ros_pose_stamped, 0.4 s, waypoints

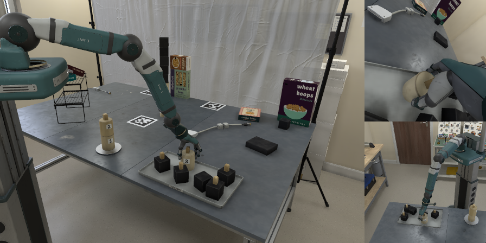R 632 179 69, -10 -1 -99, 96 25 -10, 64, tips 15 6 124, 21 85 125, 4 85 125. Base. Camera 394 -917 730, 17 90 -39, 98 -18 1
pose: {position: {x: 0.6324, y: 0.1793, z: 0.0685}, orientation: {x: -0.611, y: -0.790, z: 0.037, w: 0.037}}
gripper: {position: 0.0644}
thumb: {thumb_x: 0.0151, thumb_y: 0.0056, thumb_z: 0.1241}
index: {index_x: 0.0212, index_y: 0.0852, index_z: 0.1252}
middle: {middle_x: 0.0038, middle_y: 0.0849, middle_z: 0.1252}
base: {forward: 0.0000, left: 0.0000, turn_left: 0.000}

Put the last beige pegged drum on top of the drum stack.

pose: {position: {x: 0.6324, y: 0.1793, z: 0.0805}, orientation: {x: -0.573, y: -0.818, z: 0.053, w: 0.016}}
gripper: {position: 0.0494}
thumb: {thumb_x: 0.0153, thumb_y: 0.0226, thumb_z: 0.1241}
index: {index_x: 0.0210, index_y: 0.0742, index_z: 0.1244}
middle: {middle_x: 0.0040, middle_y: 0.0800, middle_z: 0.1243}
base: {forward: -0.0008, left: 0.0000, turn_left: 0.000}
